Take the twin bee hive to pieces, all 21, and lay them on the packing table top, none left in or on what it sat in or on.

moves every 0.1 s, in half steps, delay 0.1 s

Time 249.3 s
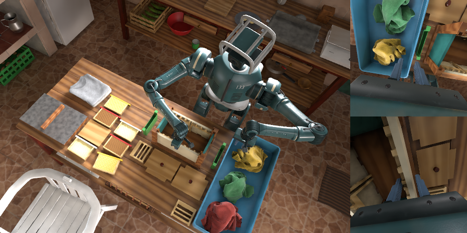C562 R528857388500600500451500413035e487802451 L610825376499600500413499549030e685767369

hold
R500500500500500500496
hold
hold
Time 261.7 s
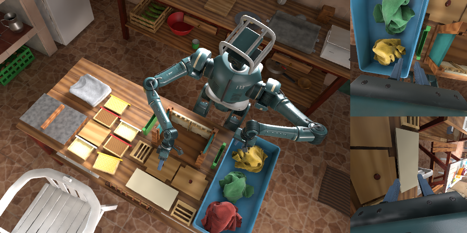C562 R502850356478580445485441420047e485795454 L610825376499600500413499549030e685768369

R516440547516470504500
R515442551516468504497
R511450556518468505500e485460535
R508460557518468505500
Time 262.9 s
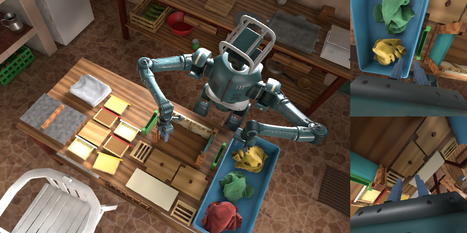C562 R506833390498595468545472415034e477783475 L610825376499600500413499549030e685768369

R497502565518470505500
R497500563516470504500
R497500563516468504500
R495500562518470505496
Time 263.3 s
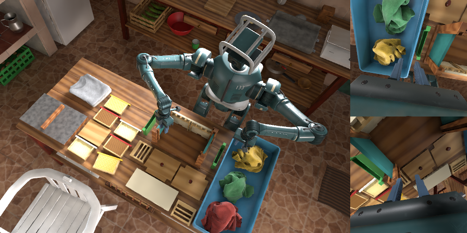C562 R505834404501598479564483425034e475783483 L610825376499600500413499549030e685768369

R497500565518470505500
R497500565518470505500e498494533
R496502567518470505500
R495506562516470504500
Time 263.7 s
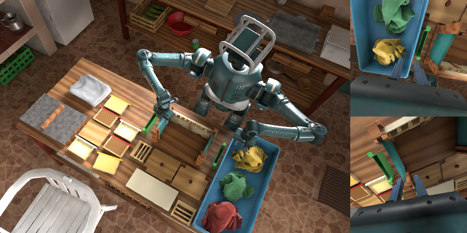C562 R505833417501600491579493439030e475783490 L610825376499600500413499549030e685767369

R499526549512476502500
R499544532507486503503
R499550515506494502500
R500544504
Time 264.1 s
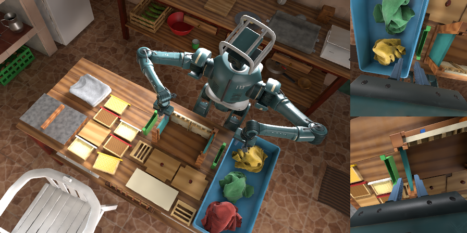C562 R504841426500600499588500452033e475785495 L610825376499600500413499549030e685767369

R501534498500500500496
R501526498
R500514500
hold
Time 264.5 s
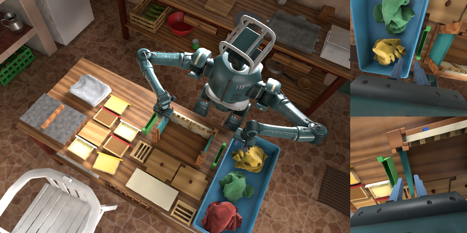C562 R504847426500600499588500452029e475787495 L610825376499600500413499549030e685767369

R500500500
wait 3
R500506500500500500503
R498514499500500500497
R498522499
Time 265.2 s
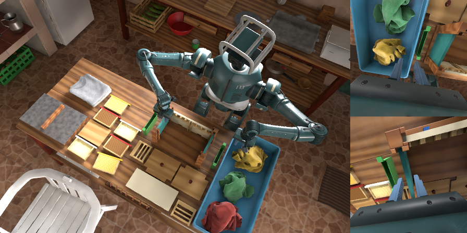C562 R504848426500600499588500452030e475787495 L610825376499600500413499549030e685767369

R498526499
R498526499
R498524499
R499520497
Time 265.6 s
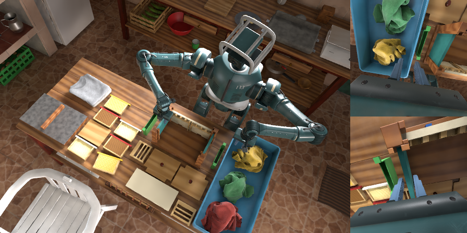C562 R504853426500600499587500452026e475789495 L610825376499600500413499549030e685767369

R501518498
R500514500500500500503e500498496
R499510502
R498504499500500500497
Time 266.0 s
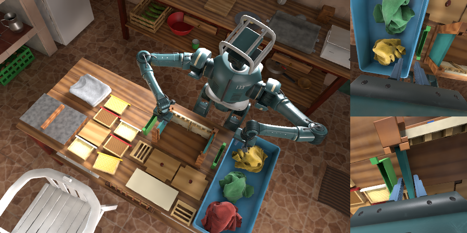C562 R504856426500600499588500452029e475790494 L610825376499600499413499549030e685767369

hold
R500500500
hold
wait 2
R500500500500500500476
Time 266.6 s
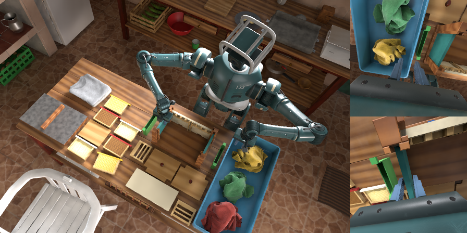C562 R504856426500600499588500452024e475789494 L610825376499600500413499549030e685767369

hold
hold
hold
hold
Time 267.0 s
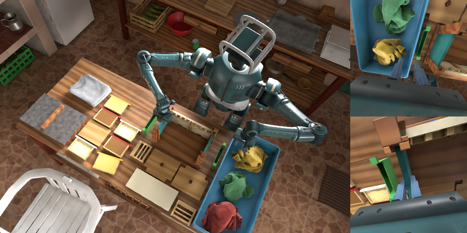C562 R504856426500600499588500452012e475789494 L610825376499600500413499549030e685767369

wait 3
R500498500
R500494500
R500492500
R500490500
R500488500
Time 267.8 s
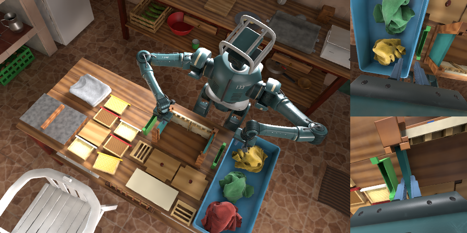C562 R504855426500600500588500452011e475789494 L610825376499600500413499549030e685767369

R500488500
R500492500
hold
R500498500
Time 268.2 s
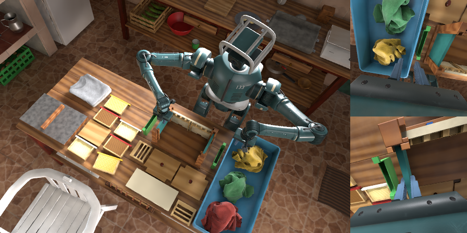C562 R504854426500600499588500452011e475789494 L610825376499600500413499549030e685767369

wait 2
R500484500
R500468500
R500454500
R499450502
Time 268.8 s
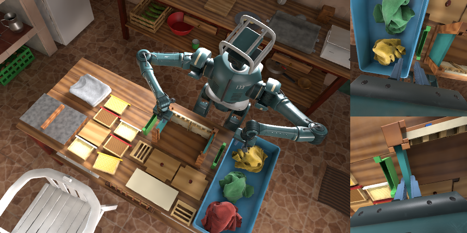C562 R504850426500600499588500452011e475788495 L610825376499600500413499549030e685767369

R498444499
R499444497
R501442498
R502444501
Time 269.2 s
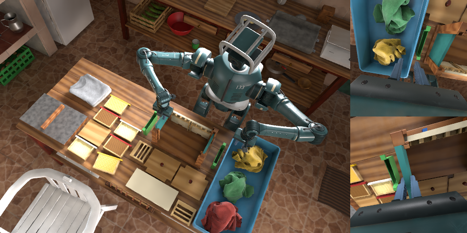C562 R503839426500600499588500452011e475785495 L610825376499600500413499549030e685767369

R502444501e503476499
R500444500
R500442500
R501442498
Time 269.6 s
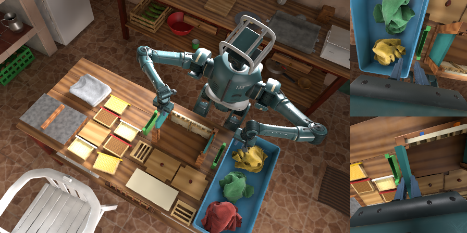C562 R504827426500600499588500452011e475780495 L610825376499600500413499549030e685768369

R501448498
R500456500
R500464500
R498472499
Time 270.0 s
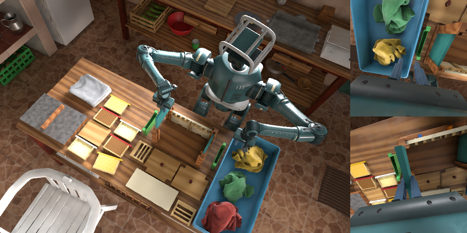C562 R504817426500600499588500452011e476777493 L610825376499600500413499549030e685767369

R499484497
hold
hold
hold
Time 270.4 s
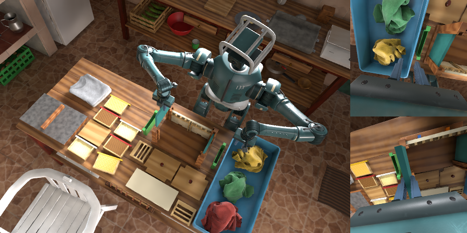C562 R504813425500600499588500452011e476776493 L610825376499600500413499549030e685767369

B496500500
B486502500
B471504500
B456506501
B445507501
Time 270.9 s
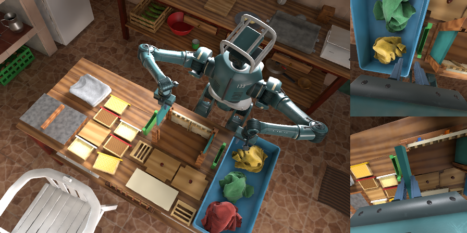C562 R506813429500600500588500452011e479776497 L613825380499600500413499549030e689767374

B440508501
B441508500
R500500500 B446508501
B456506501
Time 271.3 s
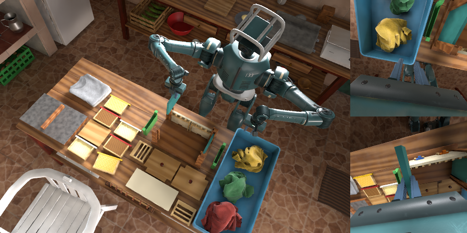C562 R522813449500600499588500452011e493776516 L628825400499600500413499549030e703767393

B469504501
B484502500
hold
hold
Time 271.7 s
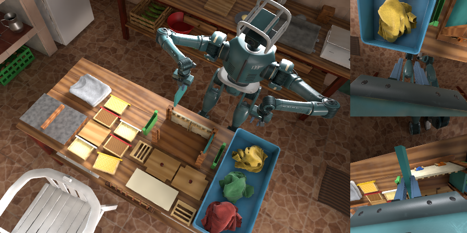C562 R531813461500600499588500452011e502776528 L637825412499600499413499549030e712767405

hold
hold
hold
hold
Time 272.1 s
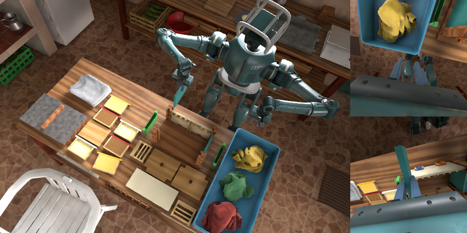C562 R530813460500600499588500452011e502776527 L637825411499600499413499549030e712767404

hold
R481500505496508499500
R460502510491514496500
R441506514484522496500
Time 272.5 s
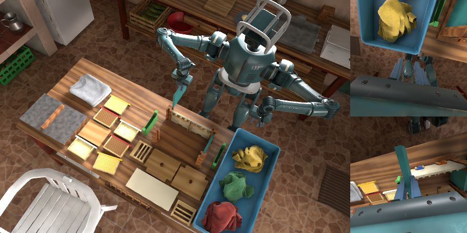C562 R528813461500600498586498449011e502777528 L637825411499600500413499549030e712767405

R433506517482526495500
R428506515481528495500
R428506515481528495500
R423506516482528495500
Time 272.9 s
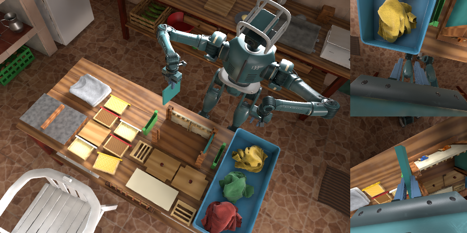C562 R514815464503599484575488435011e503782542 L637825411499600500413499549030e712767405

R421506515482528495500
R423506516481528495500
R425506516481528495500
R425506516481528495500
